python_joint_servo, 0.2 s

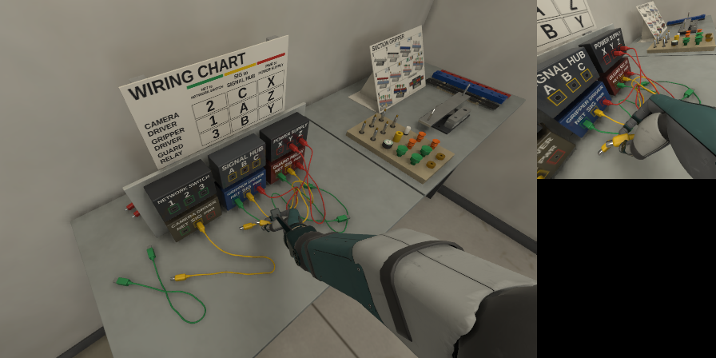R joints -71 20 128 -16 80, 207 529 103, -39 68 -62, 92 25 -30, 0, tips 4 35 123, 16 55 126, 7 45 63. Torso joints 598. Base. Head 53 49. Camera -13 235 698, 40 52 -75, 79 -61 0
arm.servo_j([-1.234, 0.350, 2.240, -0.277, 1.394])
arm.gripper.move(0.000)
arm.move_thumb(0.004, 0.035, 0.123)
arm.move_index(0.016, 0.055, 0.126)
arm.move_middle(0.007, 0.045, 0.063)
torso.move(0.598)
base.move(0.000, 0.000, 0.000)
head.move(0.918, 0.849)

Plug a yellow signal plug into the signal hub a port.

arm.servo_j([-1.226, 0.401, 2.306, -0.476, 1.275])
arm.move_thumb(0.011, 0.049, 0.119)
arm.move_index(0.019, 0.041, 0.120)
